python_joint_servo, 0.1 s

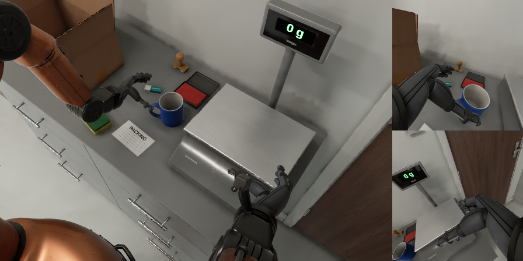R joints 21 4 4 143 -29 -26 79, 451 -213 1177, 54 70 -46, 69 -68 -23, 81, tips 13 -10 103, 18 89 104, 3 90 105, -11 90 102. L joints 1 51 -18 117 -12 -53 64, 580 198 995, 59 -58 -57, -70 -71 0, 81, tips 12 21 96, 18 -101 97, 3 -102 98, -11 -102 95. Torso joints 230. Camera 174 -274 1705, 44 33 -83, 61 -79 1
right.servo_j([0.366, 0.068, 0.064, 2.488, -0.510, -0.462, 1.371])
right.gripper.move(0.081)
right.move_thumb(0.013, -0.010, 0.103)
right.move_index(0.018, 0.089, 0.104)
right.move_middle(0.003, 0.090, 0.105)
right.move_ring(-0.011, 0.090, 0.102)
left.servo_j([0.010, 0.897, -0.317, 2.034, -0.214, -0.920, 1.111])
left.gripper.move(0.081)
left.move_thumb(0.012, 0.021, 0.096)
left.move_index(0.018, -0.101, 0.097)
left.move_middle(0.003, -0.102, 0.098)
left.move_ring(-0.011, -0.102, 0.095)
torso.move(0.230)

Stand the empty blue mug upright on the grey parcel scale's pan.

right.servo_j([0.366, 0.067, 0.064, 2.488, -0.511, -0.463, 1.372])
left.servo_j([0.008, 0.906, -0.315, 2.020, -0.216, -0.907, 1.108])
left.move_thumb(0.013, 0.022, 0.096)
left.move_ring(-0.011, -0.102, 0.094)
